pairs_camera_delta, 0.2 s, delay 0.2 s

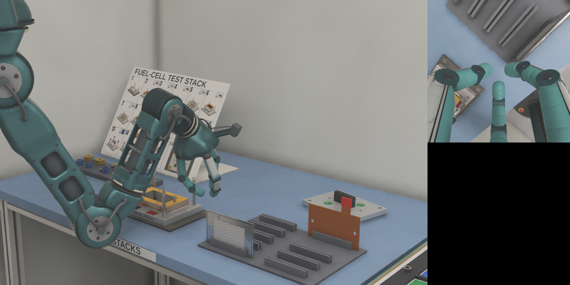R -11 100 1528, 25 88 41, -46 48 -75, 20, tips 0 -18 153, 15 9 153, -16 9 153. Base. Camera 641, 0 -96 -27

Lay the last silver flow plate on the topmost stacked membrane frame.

position x=+33 y=+16 z=-42 rotation rx=-6.9 ry=+5.0 rz=+14.8 grip=+1 thumb thumb_x=+0 thumb_y=+0 thumb_z=+0 index index_x=+0 index_y=+0 index_z=+0 middle middle_x=+0 middle_y=+0 middle_z=+0 | base forward=+0 left=+0 turn_left=+0.0
